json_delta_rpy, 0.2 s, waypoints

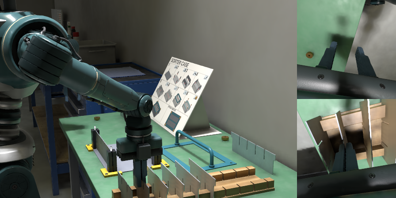R 234 -442 66, 1 0 -100, 99 -16 1, 2. L 297 279 145, 0 0 -100, -99 17 0, 40. Base. Camera -229 -1357 529, 46 86 -23, 88 -48 -3

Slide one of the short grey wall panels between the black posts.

{"right": {"position": {"x": 0.5, "y": -0.1, "z": 0.3}, "rotation": {"roll": 0.5, "pitch": 0.6, "yaw": -0.5}, "grip": 0.00}, "left": {"position": {"x": 0.1, "y": -0.4, "z": -0.1}, "rotation": {"roll": -0.1, "pitch": -0.5, "yaw": 0.2}}, "base": {"forward": 0.0, "left": 0.1, "turn_left": 0.0}}
